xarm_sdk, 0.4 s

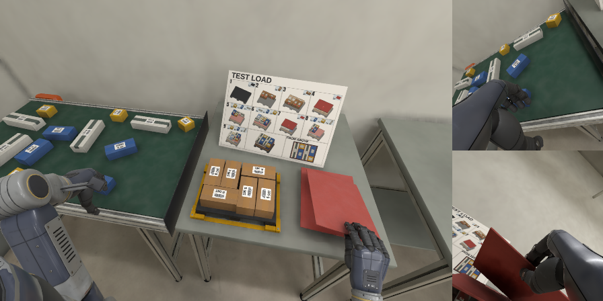R 385 -281 90, 97 -2 -25, 25 -1 97, 0, tips 15 42 123, 18 55 126, 4 53 123, -11 49 120, -28 52 109. L 366 388 136, 0 -1 -100, -95 -30 0, 56, tips 15 -11 125, 21 -82 126, 4 -83 125, -12 -83 122, -28 -85 109. Base. Camera 111 11 641, 68 8 -73, 12 -99 0
right.set_servo_cartesian([384.6, -280.5, 90.5, 104.5, 0.0, 88.6])
right.set_gripper_position(0)
right.move_thumb(15.0, 41.7, 122.7)
right.move_index(18.5, 54.7, 125.6)
right.move_middle(4.3, 52.9, 123.5)
right.move_ring(-11.4, 49.3, 120.0)
right.move_little(-27.8, 52.1, 109.3)
left.set_servo_cartesian([365.9, 387.5, 136.1, 179.9, -0.4, -72.5])
left.set_gripper_position(499)
left.move_thumb(14.6, -11.3, 124.7)
left.move_index(21.3, -82.5, 125.5)
left.move_middle(4.4, -82.8, 125.3)
left.move_ring(-12.4, -83.2, 121.8)
left.move_little(-27.8, -85.3, 109.3)
base.move(0.0, 0.0, 0.0)

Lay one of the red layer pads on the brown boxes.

right.set_servo_cartesian([386.4, -276.8, 130.1, 103.9, -0.2, 90.1])
right.move_thumb(17.2, 65.1, 111.8)
right.move_index(19.9, 36.0, 117.6)
right.move_middle(4.0, 49.0, 121.5)
right.move_ring(-11.7, 47.5, 118.7)
left.set_servo_cartesian([365.7, 387.7, 136.0, 179.9, -0.4, -72.5])
left.set_gripper_position(503)
left.move_index(21.4, -82.3, 125.5)
left.move_middle(4.3, -82.7, 125.3)
left.move_little(-27.8, -84.7, 109.4)
base.move(0.1, 0.1, 0.0)
